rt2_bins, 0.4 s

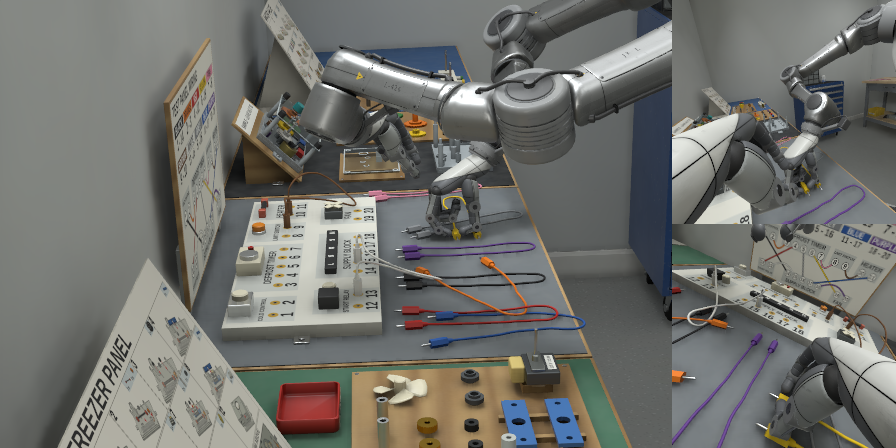R 514 -69 8, -2 25 -97, 100 5 0, 3, tips 17 37 121, 19 65 123, 7 47 79, -11 44 71. L 590 30 177, -54 -19 -82, 8 96 -28, 10, tips 15 -32 134, 17 -69 135, 7 -47 81, -11 -43 72. Base. Camera 664 1831 734, 3 -94 -34, -100 -2 -5

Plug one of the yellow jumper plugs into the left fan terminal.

0 130 128 125 129 128 127 238 129 127 128 128 128 128 128 128 128 128 128 128 128 128 128 128 128 128 230 128 128 128 128 128 128 128 128 128 128 128 128 128 128 128
